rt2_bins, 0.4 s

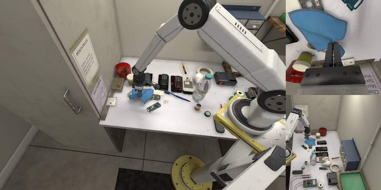R 557 146 69, -1 0 -100, -63 78 1, 2. Camera 168 433 679, 48 -38 -79, -62 -78 0

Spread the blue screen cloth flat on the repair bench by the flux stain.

0 100 169 119 126 129 128 255
